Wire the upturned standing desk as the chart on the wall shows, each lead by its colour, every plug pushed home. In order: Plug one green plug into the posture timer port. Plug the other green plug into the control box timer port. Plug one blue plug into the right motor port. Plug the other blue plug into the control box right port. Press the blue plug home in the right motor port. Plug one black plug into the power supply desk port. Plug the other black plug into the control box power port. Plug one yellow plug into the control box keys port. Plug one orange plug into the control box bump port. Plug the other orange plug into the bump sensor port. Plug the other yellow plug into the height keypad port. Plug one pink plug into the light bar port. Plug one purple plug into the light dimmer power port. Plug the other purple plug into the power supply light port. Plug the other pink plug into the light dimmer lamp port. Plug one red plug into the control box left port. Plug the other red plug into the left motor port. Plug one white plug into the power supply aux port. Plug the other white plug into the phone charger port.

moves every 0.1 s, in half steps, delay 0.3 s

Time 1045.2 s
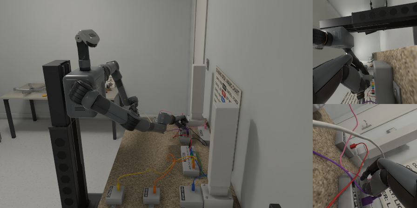C519 R552687650563577505545458579000t509538622i524558626m506545563r486543556e467632556 L462687699559543431556540573002t516467623i524442625m506455563r486457556e416594729

R507510491t511527489i497466482
R509512490i497466481
R511512489t511527488
R510514487
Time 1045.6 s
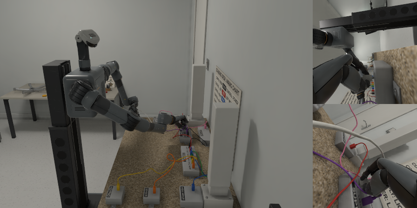C519 R552687650563577506545457578000t509538622i524558626m506545563r486543556e466633556 L462687699559543431556540573002t516467623i524442625m506455563r486457556e416594729

R510518487
R510518487
R510520487
hold
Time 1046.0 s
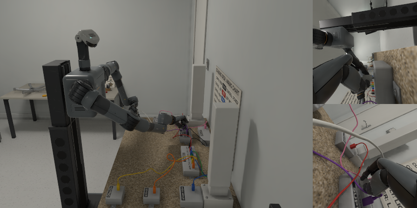C519 R552688650563577506545457579000t507539621i524557626m506545563r486543556e466633557 L462687699559543432556539573002t516467623i524442625m506455563r486457556e416594729

R512520487
hold
hold
R511518483501502502500
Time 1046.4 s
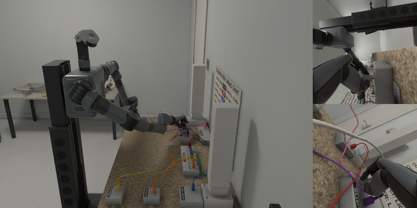C519 R552688651564577506545457578000t506540620i524557626m506545563r486543556e466633557 L462687699559543432556539573002t516467623i524442625m506455563r486457556e416594729

R510518481503502501500
R512518480504502500500
R512516480504502500500
R510516481503502501500
R510518481
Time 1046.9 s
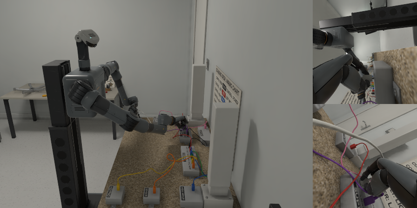C519 R552688651563577507545456578000t506540620i524557626m506545563r486543556e465634557 L462687699559543431556539573002t516467623i524442625m506455563r486457556e416594729

hold
hold
R509514486t513526489i497464480 L504504499t508478492i498523489
R506510489t514527488i497464479 L506506498t509470487i498530483m500500501
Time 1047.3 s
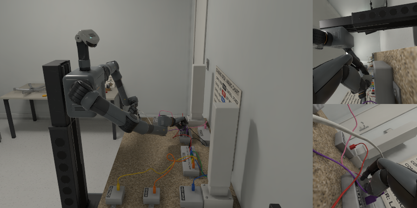C519 R552689650563577511544453576000t506540620i524557626m506545563r486543556e465635556 L462687699559543431556540573002t516467623i524442625m506455563r486457556e416594729

R506508493 L506508500t509469486i498531482
R505504496i497463479 L504510500t509468486i498532482
R504504494498502501500 L503512503t509469486i498533482
L503512503
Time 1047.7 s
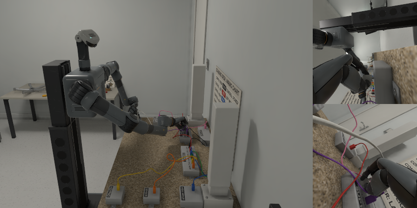C519 R552689650563577511544453576000t506540620i524558626m506545563r486543556e464635556 L462687699559543431556540573002t516467623i524442625m506455563r486457556e416595729

L505512502
L505512502
L506512504
L506514504
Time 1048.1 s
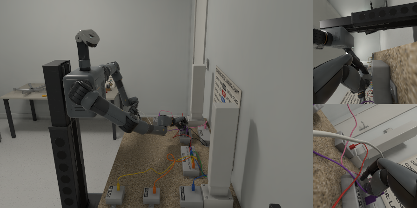C519 R552689650563577510545453576000t506540621i524557626m506545563r486543556e464635556 L462688699558543431556540572001t515465622i525441625m506455564r486457556e417596729

L507516502t510473487i498535480m500500499
L505518502t505473488
L505516502
hold
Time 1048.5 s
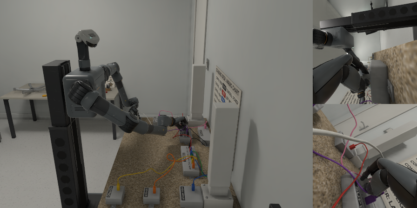C519 R552689650563577510545453576000t506540621i524557626m506545563r486543556e464635556 L462689699558543431556540572000t515464622i525440626m506455564r486457556e417597729

hold
hold
R505504496 L504508500
R503504497 L504506500
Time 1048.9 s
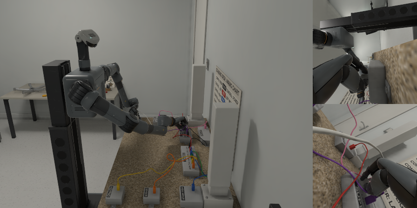C519 R552689650563577510545453576000t506540621i524557626m506545563r486543556e464635556 L462690699558543431556541572000t511462621i525440626m506455563r486457556e417598729

R503502497 L503504501
R501502497 L502502499
hold
Lt510474488
hold
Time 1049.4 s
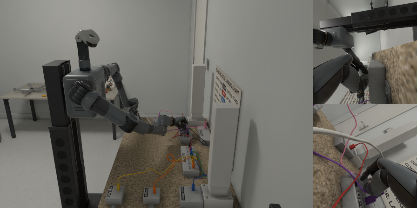C519 R552689650563577510545453576000t506540621i524557626m506545563r486543556e465635556 L462690699558543431556541572000t511462621i525440626m506455563r486457556e417598729

hold
R501500497t512526489i497467482m500500501r500500501 L502502499t505486495i498519492
Rt509512496i498483491m500499505r500499504 L500500500t499500500i500501500
R501498497t506496501i500501498m500500506r500498508 L500498500t500501500i500499500
Rt511489502i501508499m500499508r500500507 L502496499t500501500i500499500
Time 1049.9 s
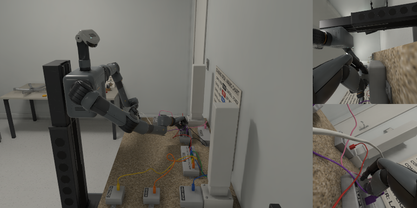C519 R552689650563577510545453576000t506539621i524557626m506545563r486543556e465635556 L462690699558543431556540573000t511462621i525441626m506455563r486457556e417597729

R499496498t512488502i501509499m500500509r500499506 Lt500501500i500499500
Rt509490502i501508500m500500506 Lt500502500i500498500
Rt507491502i500503500m500500504 L500500500t503508501i501493499m500501504r500501504
Rt506491502i500500501 Lt505510502i500495499m500502507r500501505
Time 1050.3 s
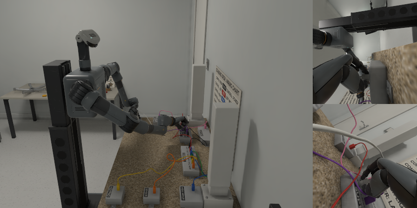C519 R552688650563577509545454576003t512533622i525562625m506544571r487542564e465635556 L462689699558543431556540573002t511465622i525438626m506455563r486457556e417597729

Rt506491502i500498500m500500501 Lt504506501i500498499m500501508r500501505
Rt506490502 Lt503502501m500500507r500501505
Ri500499500m500501500 Lm500500505r500501505
R497504503t505490502m500501499 L499498503m500500503r500501504
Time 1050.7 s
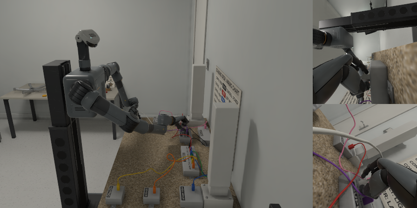C519 R552687650563577509545454576008t517530622i525566625m506543576r487540566e465635556 L462689699559543431556540573012t514473623i525433625m506456568r487458560e417596729

R495500504498500501500t505489502 L496496506t501500500
R491492504496500500500m500500499 L495494508
R486488503492500501500t503491502 L489492511
R481484507490500502500e518478491 L486492514
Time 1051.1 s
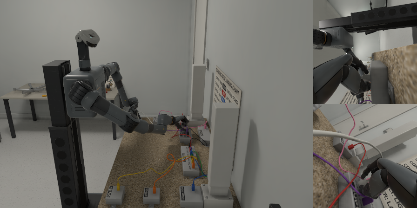C519 R552687650563577509545454576009t518529623i525565625m506544576r487540566e465634556 L462689699559543431556540573012t516474624i525434625m506457574r487460566e417596729

R479478508487500501500t499497501 L482492515
R479470508487502501500t497505499 L479492519
R478462509487500501500t496508499 L477492519
R475456507491500499500m500499500 L477492519
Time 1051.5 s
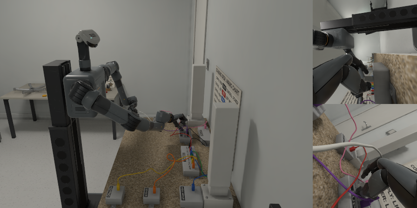C519 R549684651563578504545459579018t521520625i525565625m506544575r487540566e468632554 L459687702559543432556540573012t516474623i525434625m506456575r487460566e416595730

R477452507496500500500 L477494519
R479450506 L480494516
R482452505 L483494513
R486462503m500501500e512478491 L487496509
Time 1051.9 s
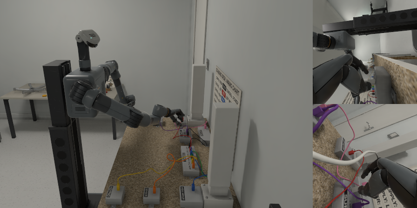C519 R544676653563578498545465582011t517526624i525565625m506544575r487540566e471626552 L455685706559543432556540573012t516474623i525434625m506456575r487460566e414593730

R490470502 L490498508
R494484500 L495498504
hold
hold
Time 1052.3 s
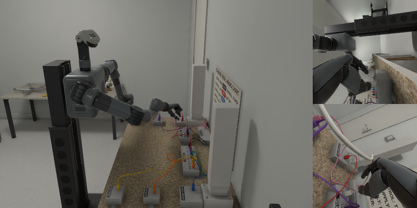C519 R540667654563578498545465582011t517527624i525565625m506544575r487540566e474622549 L451684709559543431556540573012t516474623i525434625m506456575r487460566e413592730

hold
hold
R498492488i500501500 L497498503500496500500t500502500i500498500
R496484474t500494499i501506500 L494498507500492500500t501508500i501493500
